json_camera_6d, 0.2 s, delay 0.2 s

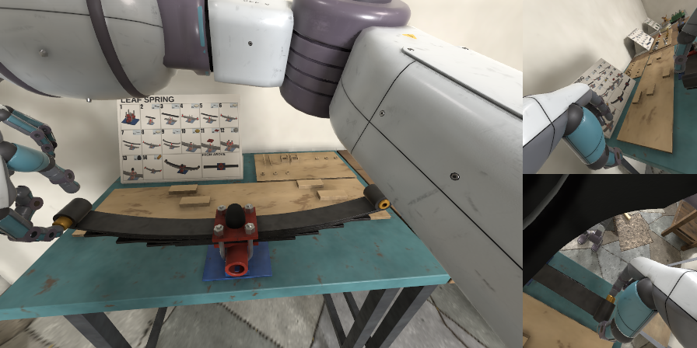R -335 55 335, -4 45 89, 6 89 -45, 35, tips 21 20 153, 21 96 154, 9 54 93. L -529 -33 452, 19 73 66, -69 57 -45, 57, tips 21 -19 153, 30 -97 155, 6 -96 155. Base. Head -4 31. Camera 390, 0 -86 -52
{"right": {"position": [-0.335, 0.055, 0.335], "rotation": [0.997, -0.041, 0.060, 0.064, 0.891, -0.450], "gripper": 0.035, "thumb": [0.021, 0.020, 0.153], "index": [0.021, 0.096, 0.154], "middle": [0.009, 0.054, 0.093]}, "left": {"position": [-0.529, -0.033, 0.452], "rotation": [0.703, 0.367, -0.609, -0.686, 0.574, -0.447], "gripper": 0.057, "thumb": [0.021, -0.019, 0.153], "index": [0.030, -0.097, 0.155], "middle": [0.006, -0.096, 0.155]}, "base": [0.000, 0.000, 0.000], "head": [-0.070, 0.542]}

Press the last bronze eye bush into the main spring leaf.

{"right": {"position": [-0.335, 0.054, 0.340], "rotation": [0.997, -0.039, 0.061, 0.064, 0.875, -0.481], "gripper": 0.035, "thumb": [0.021, 0.020, 0.153], "index": [0.021, 0.096, 0.154], "middle": [0.009, 0.054, 0.092]}, "left": {"position": [-0.529, -0.033, 0.452], "rotation": [0.703, 0.366, -0.610, -0.686, 0.574, -0.447], "gripper": 0.057, "thumb": [0.021, -0.019, 0.153], "index": [0.030, -0.097, 0.155], "middle": [0.006, -0.096, 0.155]}, "base": [0.000, 0.000, 0.000], "head": [-0.069, 0.542]}
